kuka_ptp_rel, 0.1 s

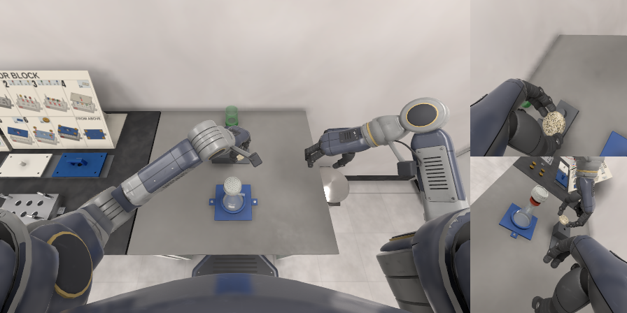R joints 81 47 -71 107 85 -99 -60, 365 -254 203, 0 0 -100, 17 98 0, 54, tips 15 12 124, 24 81 126, 6 81 125, -10 40 66, -22 39 59. L joints 27 35 -77 108 17 -80 31, 430 -13 152, 1 0 -100, -87 48 -1, 33, tips 16 -22 124, 24 -70 126, 6 -70 125, -10 -41 59, -22 -41 54. Torso joints 710. Base. Head 0 60. Camera 99 -1 704, 50 0 -87, 0 -100 0

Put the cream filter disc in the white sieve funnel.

R: GRIP(54.5)
L: PTP_REL {A1 0.00, A2 0.87, A3 0.02, A4 3.99, A5 1.11, A6 -3.65, A7 1.19}
L: GRIP(18.0)
